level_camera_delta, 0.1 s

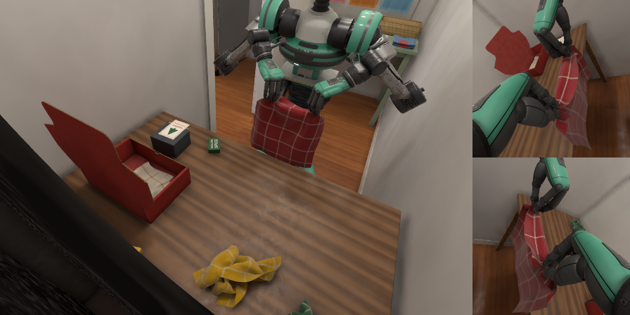R 161 461 801, 6 99 -13, 45 -14 -88, 0, tips 13 35 125, 21 49 125, 4 52 126, -12 47 121, -28 49 109. L 296 459 721, -15 99 -1, 99 15 2, 0, tips 14 -36 125, 21 -49 125, 4 -48 125, -13 -47 121, -28 -49 109. Base. Camera 694, 3 70 71, 100 -4 0

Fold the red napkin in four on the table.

R500501500t503513496i499493497m500496498r500500500l500500500 L500501500500500500501t502485495i499505498m500502499r500500500
